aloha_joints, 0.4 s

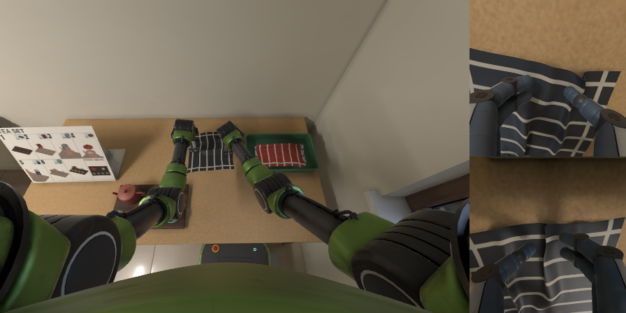R joints -28 31 51 -17 -48 -150, 630 52 789, -5 0 -100, -99 -11 5, 31, tips 0 -24 146, 12 23 147, -12 23 147. L joints 1 20 68 -7 -52 -169, 643 242 790, -6 0 -100, 98 16 -6, 42, tips 0 30 146, 12 -28 147, -12 -29 147. Torso joints 667. Base. Camera 101 3 1655, 48 1 -88, 2 -100 0
[0.018, 0.351, 1.182, -0.119, -0.905, -2.957, 0.33, 0.000, 0.030, 0.146, 0.012, -0.028, 0.147, -0.012, -0.029, 0.147, -0.496, 0.533, 0.890, -0.303, -0.835, -2.624, 0.24, 0.000, -0.024, 0.146, 0.012, 0.023, 0.147, -0.012, 0.023, 0.147, 0.667, 0.000, 0.000, 0.000]

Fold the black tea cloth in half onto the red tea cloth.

[0.017, 0.313, 1.202, -0.121, -0.885, -2.952, 0.39, 0.000, 0.033, 0.146, 0.012, -0.033, 0.147, -0.012, -0.033, 0.146, -0.483, 0.598, 0.751, -0.291, -0.786, -2.625, 0.26, 0.000, -0.025, 0.146, 0.012, 0.024, 0.147, -0.012, 0.025, 0.147, 0.667, 0.000, 0.000, 0.000]
